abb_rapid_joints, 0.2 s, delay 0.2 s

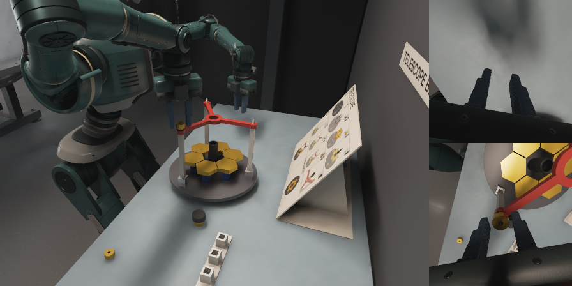R joints 132 36 -114 131 -63 72 136, 306 -113 1037, 1 -1 -100, 80 60 1, 33. L joints 98 76 -107 124 -94 81 -72, 358 318 910, 0 0 -100, 87 -50 0, 28. Torso joints 385. Base. Camera 622 -753 1382, -28 82 -50, 94 33 1
T_ROB_R: MoveAbsJ [132.1,35.8,-114.1,130.6,-62.7,72.1,136.2], vmax, fine, tool0;
T_ROB_R: g_MoveTo 32.7;
T_ROB_L: MoveAbsJ [97.9,75.6,-107.3,123.7,-93.7,81.0,-71.6], vmax, fine, tool0;
T_ROB_L: g_MoveTo 28.3;
Set_torso [384.8];
Set_base [0.0,0.0,0.0];

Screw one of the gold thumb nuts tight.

T_ROB_R: MoveAbsJ [125.3,37.6,-107.3,130.5,-65.9,77.4,87.1], vmax, fine, tool0;
T_ROB_L: MoveAbsJ [97.8,75.6,-107.3,123.7,-93.8,80.9,-71.6], vmax, fine, tool0;
Set_base [0.0,0.1,0.0];
